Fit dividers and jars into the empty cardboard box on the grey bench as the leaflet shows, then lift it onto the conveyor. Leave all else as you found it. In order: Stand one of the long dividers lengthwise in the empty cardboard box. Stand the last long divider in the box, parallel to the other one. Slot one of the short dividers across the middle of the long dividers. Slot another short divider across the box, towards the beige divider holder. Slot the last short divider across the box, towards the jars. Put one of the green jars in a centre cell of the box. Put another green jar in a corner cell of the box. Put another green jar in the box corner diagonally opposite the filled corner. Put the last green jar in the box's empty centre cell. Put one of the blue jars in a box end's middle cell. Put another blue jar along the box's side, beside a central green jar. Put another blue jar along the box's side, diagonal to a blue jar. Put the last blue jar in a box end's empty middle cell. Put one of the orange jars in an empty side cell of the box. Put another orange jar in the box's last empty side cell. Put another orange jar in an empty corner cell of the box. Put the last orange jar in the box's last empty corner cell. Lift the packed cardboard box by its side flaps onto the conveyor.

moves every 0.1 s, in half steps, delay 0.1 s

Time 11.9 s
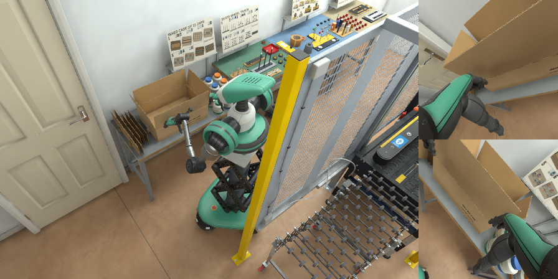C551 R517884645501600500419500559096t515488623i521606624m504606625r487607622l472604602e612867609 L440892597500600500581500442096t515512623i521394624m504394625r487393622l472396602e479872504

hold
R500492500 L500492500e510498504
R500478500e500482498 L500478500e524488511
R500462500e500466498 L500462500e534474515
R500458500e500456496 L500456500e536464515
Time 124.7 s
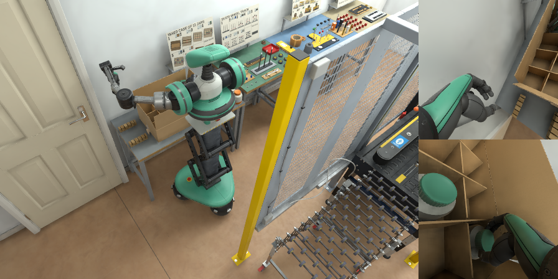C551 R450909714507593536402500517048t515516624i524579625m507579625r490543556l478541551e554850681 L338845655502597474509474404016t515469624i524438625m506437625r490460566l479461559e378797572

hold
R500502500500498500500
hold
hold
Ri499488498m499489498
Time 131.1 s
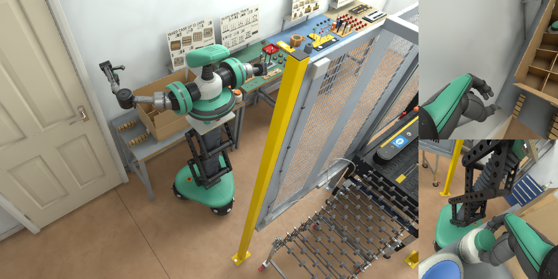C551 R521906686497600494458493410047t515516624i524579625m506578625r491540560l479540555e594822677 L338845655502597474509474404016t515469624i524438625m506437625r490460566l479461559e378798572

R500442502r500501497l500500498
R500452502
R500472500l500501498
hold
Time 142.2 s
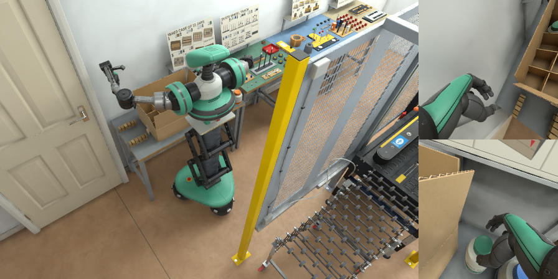C551 R473906746462592489442486581065t515506625i524587625m506587625r490540566l479539559e569825694 L338845655502597474509474404016t515469624i524438625m506437625r490460566l479461559e378798572

R498530500t500510500i500495500m500495500r500500499l500500499
R500516500t500503500i500498500m500497500r500500501l501500500
Rt500507500i500495500m500495500r500500499l500500499
Rt499498500i500500501m501500500r500500501l500500501
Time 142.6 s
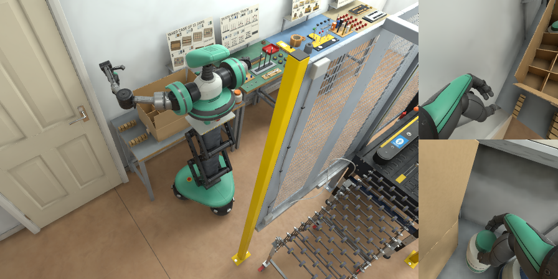C551 R473912746462592489443486581055t515512625i524582625m506582625r490540566l479539559e567827694 L338845655502597474509474404016t515469624i524438625m506437625r490460566l479461559e378798572

Ri500497500m500498500
Rt500498500i500499500m500495500
Ri500500499
Ri500501500m500495500
Rt500505500i500497500m500499500r500500499
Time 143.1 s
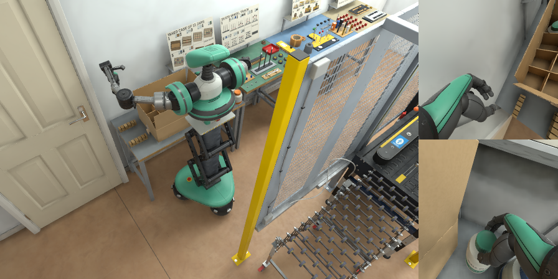C551 R473912746462592489443486581053t515511625i524581625m506578625r490540566l478539560e567827694 L338845655502597474509474404016t515469624i524438625m506437625r490460566l479461559e378798572

Rt501515499i499492500m500495499r500500497l501501498
Rt501524497i499488499m500492498
Rt501523496m500490497r500500497l501500497
R500496500t501524495i499487498m500487497r500500497l500500497
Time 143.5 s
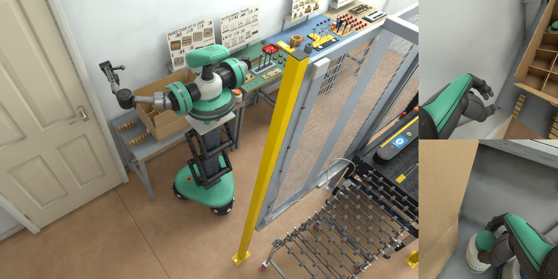C551 R473912746462592489443486581049t515514625i524578625m506578625r490540563l479540558e567827694 L338845655502597475509474404016t515469624i524438625m506437625r490460566l479461559e378798572

R502480498
R506462494r500500497l500500498
R519446480r500500497l501501498
R531440467
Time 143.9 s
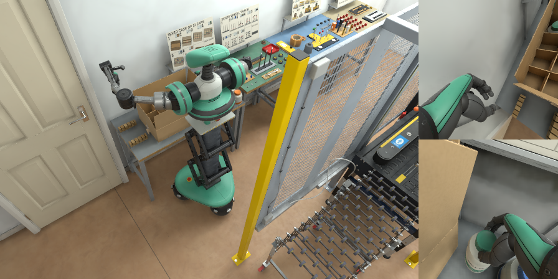C551 R475906744462592489443486581048t515514624i524577625m506577625r491540560l479540555e572825693 L338845655502597474509474404016t515469624i524438625m506437625r490460566l479461559e378798572

R531446465r500501497l500501498
R523460473
R510478484l500500498
hold
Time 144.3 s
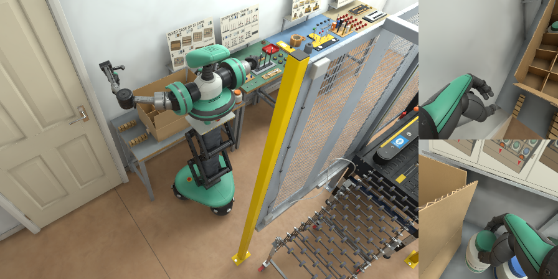C551 R480897739462592490443485581048t515514624i524577625m506577625r491541557l479541553e581820690 L338845655502597475509474404016t515469624i524438625m506437625r490460566l479461559e378798572

R500498500r499501499l500501499
hold
hold
Rr500502499
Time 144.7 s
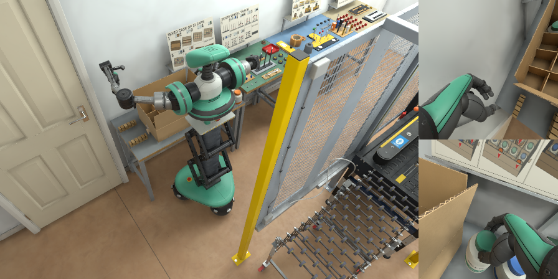C551 R480897739462592489443486581048t515514624i524577625m506577625r490541556l478542551e581820690 L338845655502597474509474404016t515469624i524438625m506437625r490460566l479461559e378798572

hold
R506488492
R516466482
R527436473
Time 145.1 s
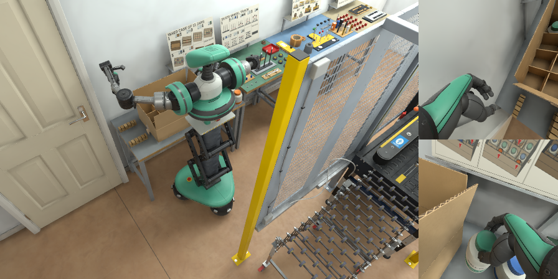C551 R481895738462592489443486581048t515514624i524577625m506577625r490543556l478542551e583818689 L338845655502597474509474404016t515469624i524438625m506437625r490460566l479461559e378798572

R535408465
R535386465498500500500
R527372473
R514366482498498500500
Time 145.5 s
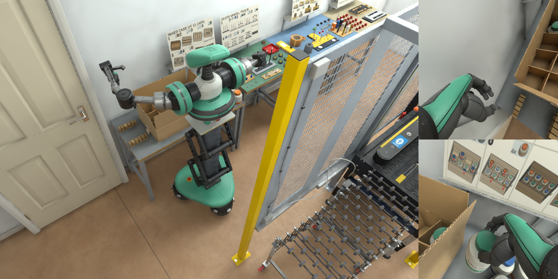C551 R488876732462592489443486581048t515514624i524577625m506577625r490543556l478542551e594805683 L338845655502597474509474404016t515469624i524438625m506437625r490460566l479461559e378798572

R504364486500492500500
R490366486500484502500
R475368479498476502500
R453378469498466500500
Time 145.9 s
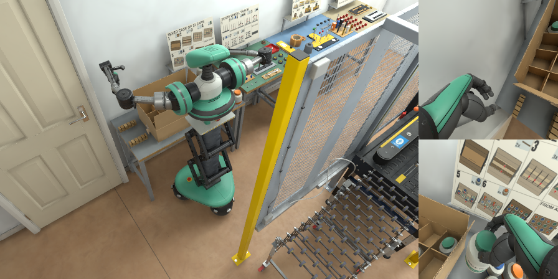C551 R488849728463592487437485577048t515514624i524577625m506577625r490543556l478542551e597798680 L338845655502597474509474404016t515469624i524438625m506437625r490460566l479461559e378798572

R429396452498458500500
R410424438500454500500e441522556
R398454427500450500500e424526562
R394480421500448500500
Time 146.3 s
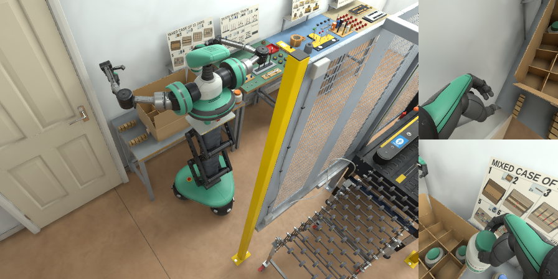C551 R470829715470592475415486551048t515514624i524577625m506577625r490543556l478542551e586802690 L338845655502597474509474404016t515469624i524438625m506437625r490460566l479461559e378798572

R394502417498448500500
R396516415500450502500
R400530413500450502500
R406544412500450502500
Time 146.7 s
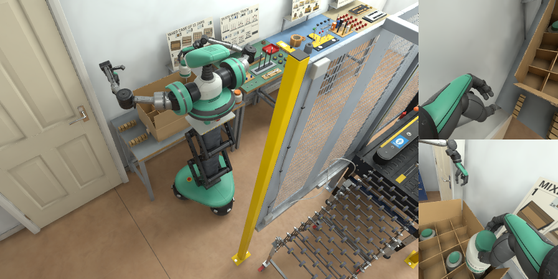C551 R449832697481592465402486516048t515514624i524577625m506577625r490543556l478542551e564811700 L338845655502597474509474404016t515469624i524438625m506437625r490460566l479461559e378798572

R412554412500450500500t503524495e392536515
R418564416500452500500e394538503
R422574418500456502500e396538493
R430584422500462502500
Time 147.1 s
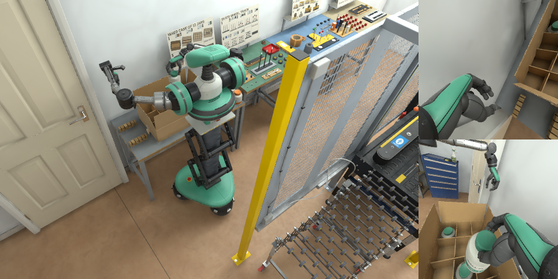C551 R434843682493592461402487485048t516514624i524577625m506577625r490543556l478542551e541819702 L338845655502597474509474404016t515469624i524438625m506437625r490460566l479461559e378797572

R440592426502470502500
R450600433502480500500
R458604441500490500500
R469596455
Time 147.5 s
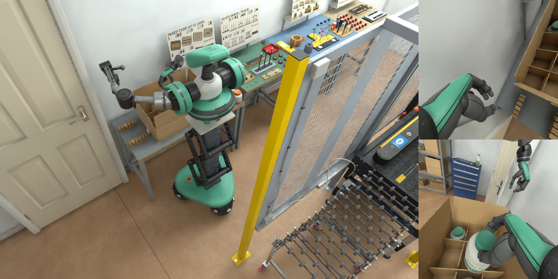C551 R421865665502592460407487465048t516514624i524577625m506577625r490543556l478542551e525828696 L338845655502597474509474404016t515469624i524438625m506437625r490460566l479461559e378798572

R483576474
R492546488e496514492
R500520496502502502500
hold
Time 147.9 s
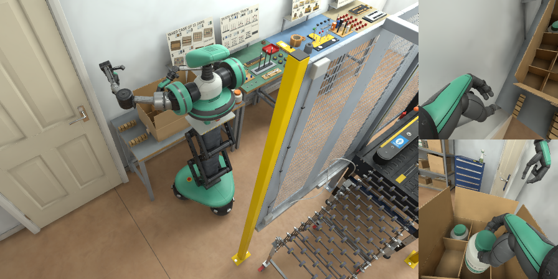C551 R418877661501592460407486465048t516514624i524577625m506577625r490543556l478542551e523832693 L338845655502597474509474404016t515469624i524438625m506437625r490460566l479461559e378798572

Rt501524496
R500498500
R500510500
R500530500500500502500
